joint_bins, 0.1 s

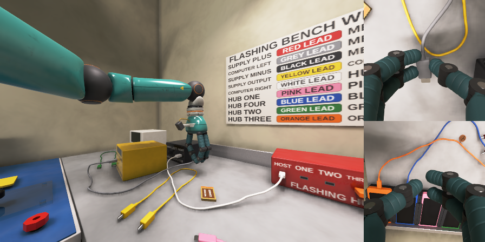R joints 97 121 -53 119 119 -99 -51, 339 -420 233, 1 0 -100, 18 98 0, 4, tips 0 -11 146, 12 10 147, -12 10 147. L joints 102 50 -66 77 -92 91 107, 597 145 56, 0 -4 -100, 53 85 -3, 9, tips 0 14 145, 12 -12 146, -12 -14 147. Torso joints 405. Base. Head 22 0. Camera 182 34 185, 93 37 0, 37 -93 0

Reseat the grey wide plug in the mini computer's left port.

128 128 128 128 128 128 128 9 128 128 128 128 128 128 128 128 128 128 133 129 126 129 129 121 0 128 128 128 128 128 128 128 128 128 128 128 128 128 128 128
